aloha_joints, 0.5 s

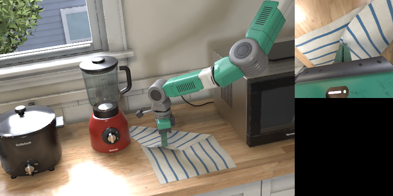R joints -39 48 98 67 -52 -70 -32, 494 -35 49, 0 0 -100, -10 -99 0, 3. Torso joints 490. Base. Camera 790 1297 906, -16 -89 -43, -97 23 -9
[-0.681, 0.845, 1.702, 1.174, -0.911, -1.214, -0.563, 0.02, 0.490, 0.000, 0.000, 0.000]

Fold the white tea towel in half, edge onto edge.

[-1.074, 0.784, 1.814, 1.408, -0.793, -1.288, -0.812, 0.02, 0.490, 0.000, 0.000, 0.000]
